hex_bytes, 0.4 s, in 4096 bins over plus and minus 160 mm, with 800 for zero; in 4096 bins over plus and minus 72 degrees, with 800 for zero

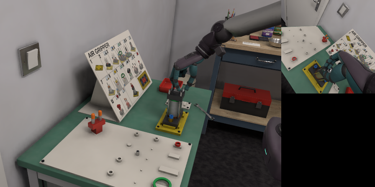R 181 420 890, 1 100 0, -100 1 -2, 15, tips 15 32 124, 23 62 126, 6 62 126, -10 40 66, -22 39 59. Base. Camera 588, 3 46 89, 100 -6 0

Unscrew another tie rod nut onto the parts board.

80C7F4801804804A71D99800800800800800800800800800800800800800800800800800800
